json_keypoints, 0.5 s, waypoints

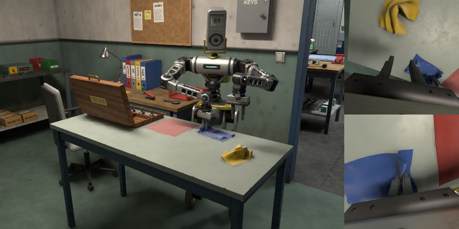R 368 44 14, 0 -1 -100, -41 -91 1, 7. L 539 271 171, 0 1 -100, -9 -100 -1, 40. Base. Camera 2089 549 680, -88 -37 -30, -39 92 -1
{"right": {"points": [368.6, 45.2, 133.7, 374.0, 56.6, 13.6, 362.9, 32.1, 13.8]}, "left": {"points": [539.0, 269.9, 291.0, 536.6, 240.7, 170.8, 542.0, 300.6, 171.2]}, "base": [0.0, 0.0, 0.000]}

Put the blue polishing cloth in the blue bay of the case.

{"right": {"points": [369.0, 47.5, 147.5, 373.5, 56.8, 27.5, 364.9, 38.0, 27.5]}, "left": {"points": [539.5, 269.8, 290.6, 537.1, 240.7, 170.4, 542.5, 300.6, 170.9]}}
